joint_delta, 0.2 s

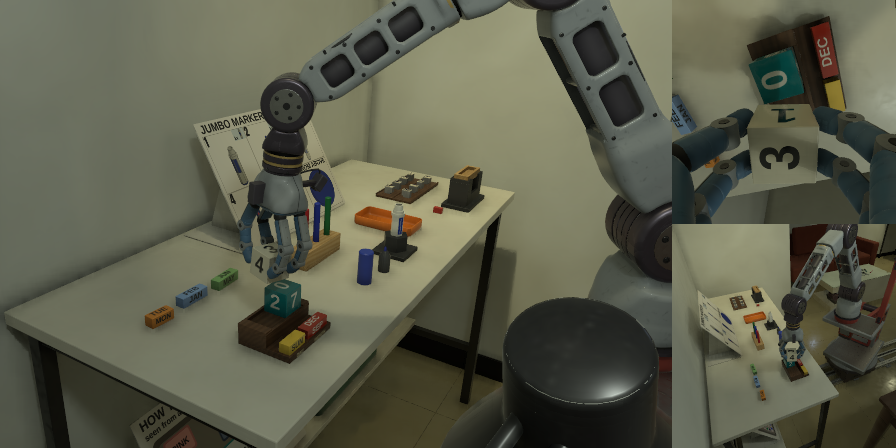R joints 0 29 98 0 48 -136, 897 2 139, 10 1 -100, -72 69 -7, 40, tips 18 -28 146, 18 28 146, -18 28 146, -18 -28 146. Torso joints 330. Base. Camera 780 825 536, 2 -93 -37, -100 -4 5

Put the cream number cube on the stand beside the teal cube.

R491527487498505415485t500508498i500489497m500488497r500512497 B500500500
